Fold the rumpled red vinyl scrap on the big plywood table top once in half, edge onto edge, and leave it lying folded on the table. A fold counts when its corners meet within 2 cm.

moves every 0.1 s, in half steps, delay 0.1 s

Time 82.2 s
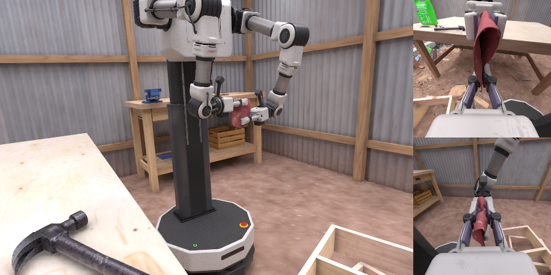C512 R535521503576500565565500424016e500444456 L535540502425513435435500576002e589460514

R496494501
hold
R498496499
R498496501500500500494
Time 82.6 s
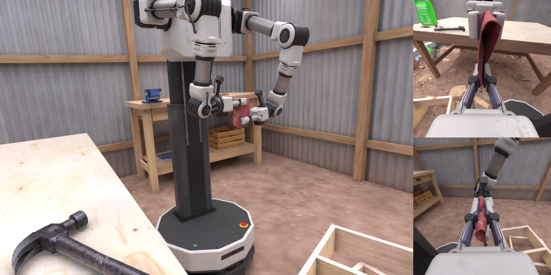C512 R535521503576500565565500424011e500444456 L535540502425513435435500576002e589460514

R498496501500500500494
R498496501500500500495
R498498501500500500495
R496498501
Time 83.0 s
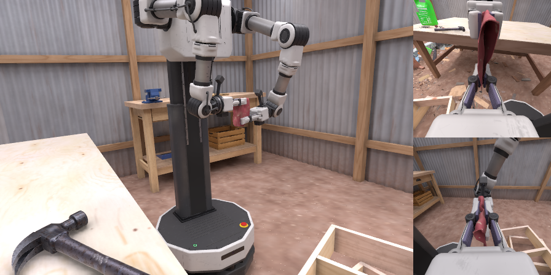C512 R535520502576500565565501424008e500443456 L535540502425513435435500576002e589460514

hold
hold
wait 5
R498500501499500498518
R500498500498500499500
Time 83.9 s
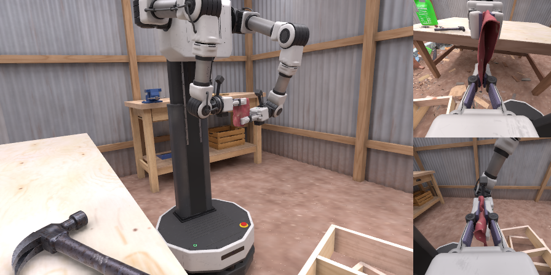C512 R535521503576500565565501424009e500444456 L535540502425513435435500576002e589460514

R504498505
R507502510
R510502514
R510500514
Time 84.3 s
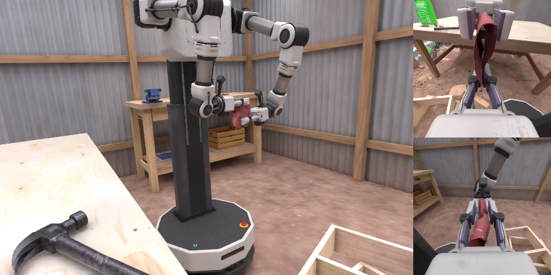C512 R537521504576500565565500424026e502443457 L535541503425514435435500576002e589460514

R507500509
hold
hold
R496500501500500500474
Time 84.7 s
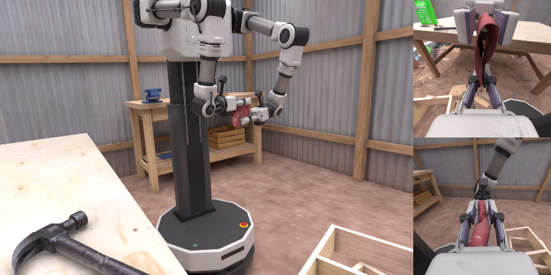C512 R538521505576500565565500424026e504443459 L535541503425514435435500576002e589460514

hold
hold
hold
hold
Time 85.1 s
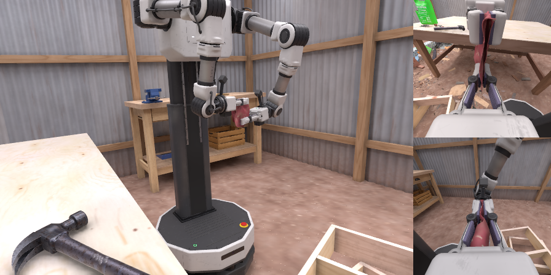C512 R538521505576500565565500424005e504444459 L535541503425514435435500576002e589460514

hold
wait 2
R498500499499500498531
R495500497
R482502486
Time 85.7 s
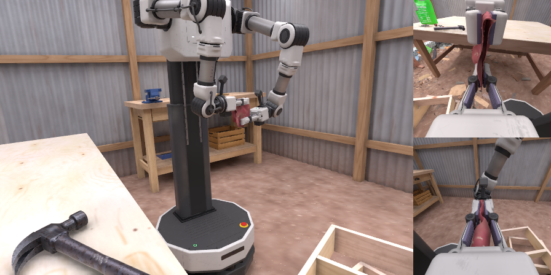C512 R538521505576500565565499424014e504443459 L535541503425514435435500576002e589460514

R466504474502500499500
R460506468
R463506471
R476504480
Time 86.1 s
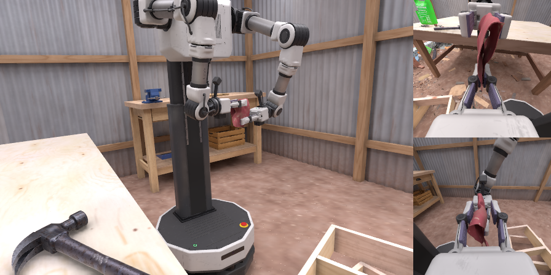C512 R532522499576499565565500424036e497445454 L535541502425514435435500576002e589460514

R487502491500498500477
hold
R498496501
R498494501
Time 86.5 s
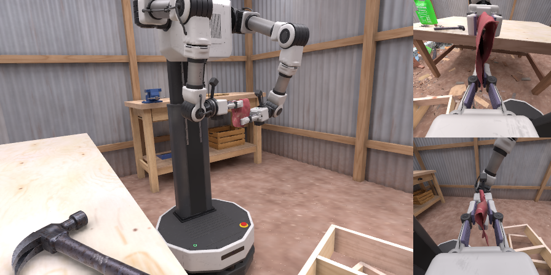C512 R529522498575499566566500425015e494445452 L535541503425514435435500576002e589460514

R496492499
R496492499
R498492499
hold
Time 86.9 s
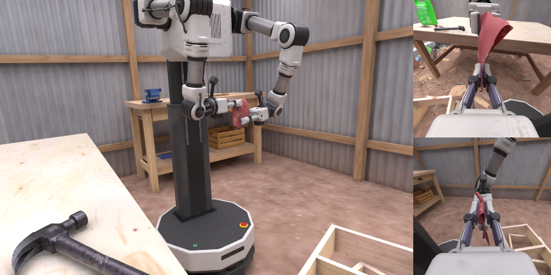C512 R529521498575500566566500425014e494444452 L535540502425513435435500576002e589460514

hold
R498498501499500498493
R496498501499500498493
R496498501500500500494
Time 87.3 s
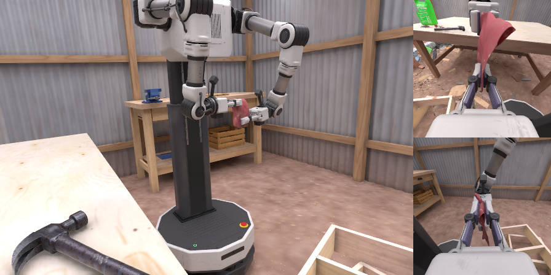C512 R530521497575500566566500425010e494444452 L535540502425513435435500576002e589460514

R498498501500502500495
R498498501500500500495
R496498501500500500495
hold
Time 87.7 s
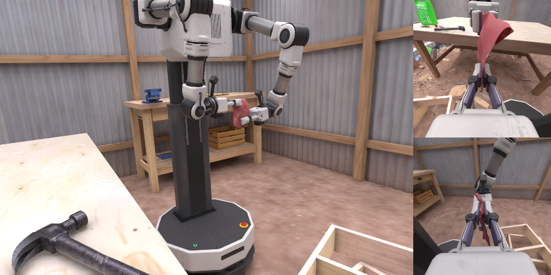C512 R530521498575500566566500425008e494443452 L535540502425513435435500576002e589460514

hold
R498500501
hold
hold
R496498501
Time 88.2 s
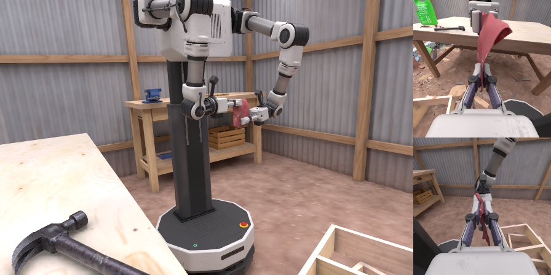C512 R530521498576500565565500424008e494444452 L535540502425513435435500576002e589460514

R498500501
R498500501
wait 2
R496498499499500498521
R493496498
R482496486
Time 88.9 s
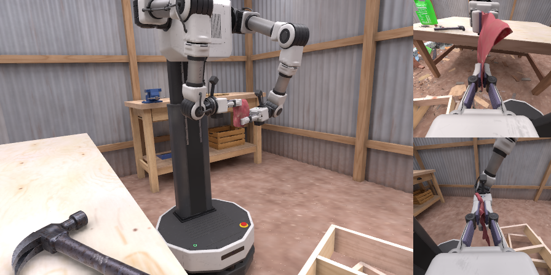C512 R529521498576500565565500424008e494444452 L535541502425513435435500576002e589460514

R465500472
R451506460
R445514453
R453532457499500498500
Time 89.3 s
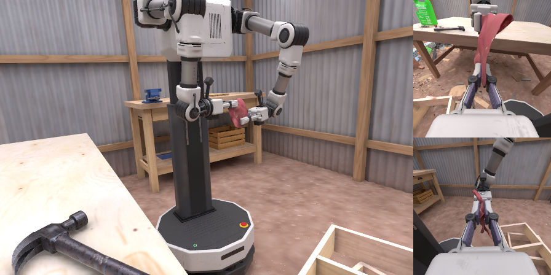C512 R524522493576500565565500424011e487445448 L535540502425513435435500576002e588459513

R464554468497500497500
R479564483
R490568493496500499500
R498560501
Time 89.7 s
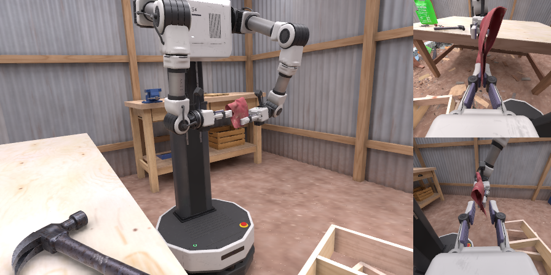C512 R516532485576499565565498424030e478454446 L535541503425514435435500576002e589460514

R504544505
R504524505500502500500
R499508502
R498502501
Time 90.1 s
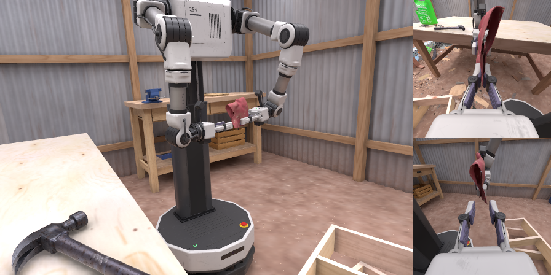C512 R517541486575499566566497425030e478464450 L535541503425514435435500576002e589460514

hold
R498500501498500501483
R504506499
R510510499
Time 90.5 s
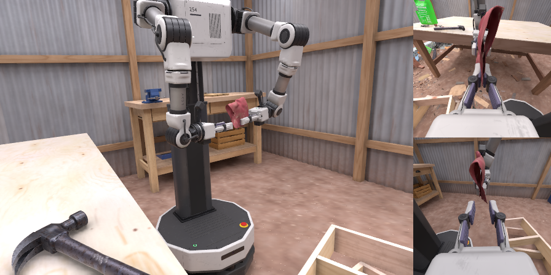C512 R517542486576500565565496424025e478464450 L535541503425514435435500576002e589460514

R516510504
R519508509
R519504516
R517502518
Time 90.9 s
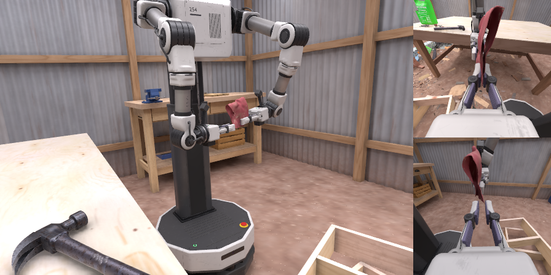C512 R521544487576500565565496424013e480466452 L535541503425514435435500576002e589460514

R516500519
R512500513
R506498507498500501500
hold
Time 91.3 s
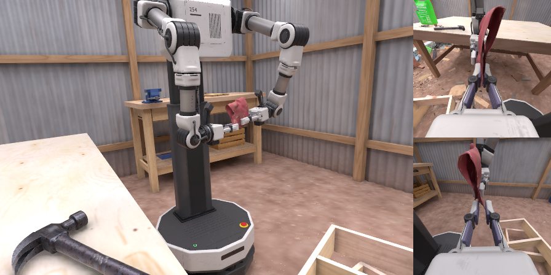C512 R525544490576500565565496424013e484466454 L535541503425514435435500576002e589460514

R498500501500500500500
hold
R496500501500500500494
R496500501500500500494
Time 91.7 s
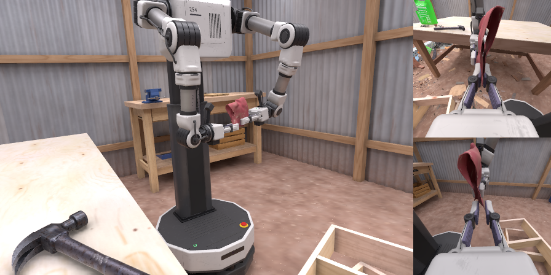C512 R525544490576500565565496424013e484466454 L535541503425514435435500576002e589460514

R498500501500500500494
R498500501500500500495
hold
hold
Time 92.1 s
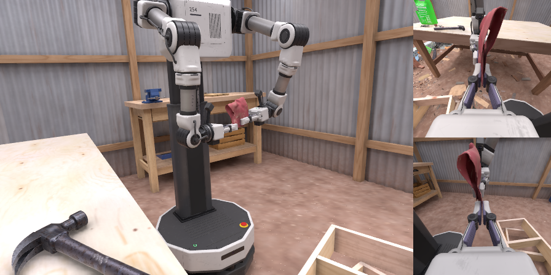C512 R525544490576501565565496424001e484466454 L535541503425514435435500576002e589460514

hold
hold
L496498501500500500540
L495500504500500500540
L493500506499500498540
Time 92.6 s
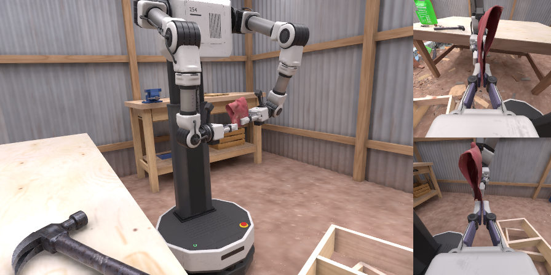C512 R525544490576501565565496424001e484466454 L535541503425514435435500576008e589460514

L493500506499500498540
L495498504500500500530
hold
hold
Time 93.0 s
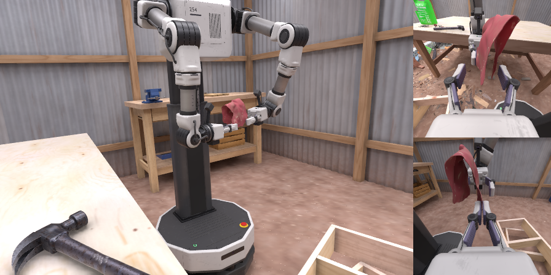C512 R525544490576501565565496424001e484466454 L534541503425514435435500576070e589460514

hold
hold
hold
hold
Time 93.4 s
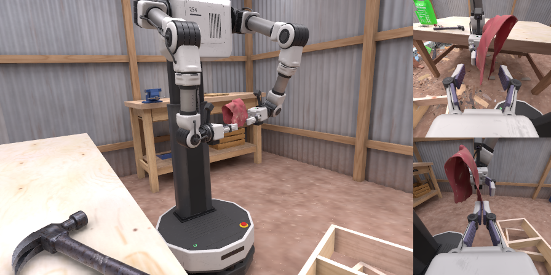C512 R525544490576501565565496424001e484466454 L534540503425514435435500576070e589460514

hold
hold
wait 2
L494502500492500508500
L489504499484500517500
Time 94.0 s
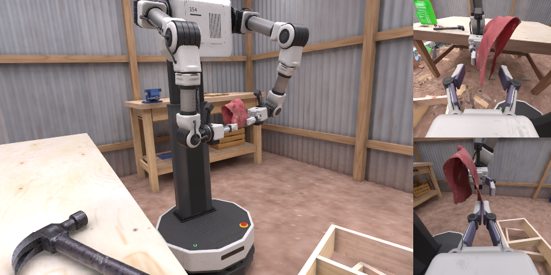C512 R525544490576501565565496424001e484466454 L534540503425513435435500576070e589460514

L486506495481500522500
L486504494479500522500
L486504495481498522500
L487504497484498519500
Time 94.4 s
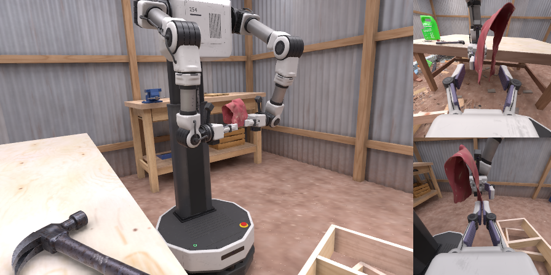C512 R525544490576501565565496424001e484466454 L532542502424491435435501576070e585470517

hold
hold
L498500501500500500500
hold
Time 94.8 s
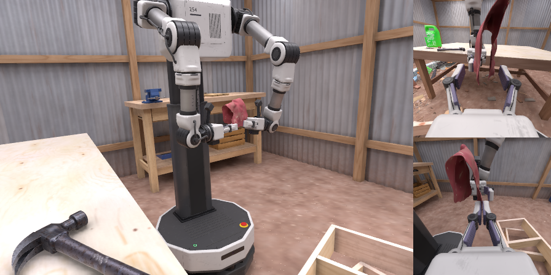C512 R525544490576501565565496424001e484466454 L531542502425483436435500576070e583476520

hold
L491490496503498495500
L483480492508498492500
L480476489509500489500
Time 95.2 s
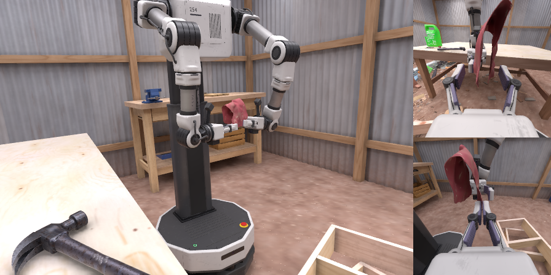C512 R525544490576501565565496424001e484466454 L530541501426486435434500575070e582475519

L482480488507500490500
L490486488505500495500
L499492488501502498460
L508498492500502500460
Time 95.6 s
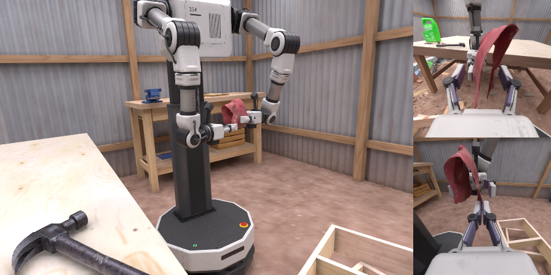C512 R525544490576500565565496424001e484466454 L527537499425493434434500575070e581467513

L515500494500500500460
L513500496500500500460
L509498495500500500476
L503500495
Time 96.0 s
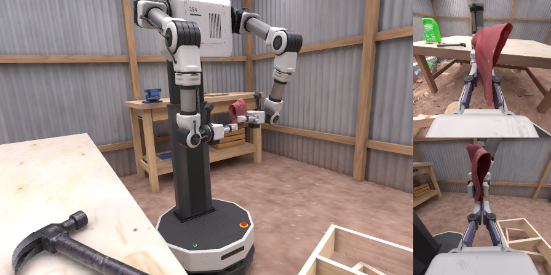C512 R525544490576501565565496424001e484466454 L531537497425493435435500576011e583466514

hold
L496500501500500500497
hold
L498500501500500500505
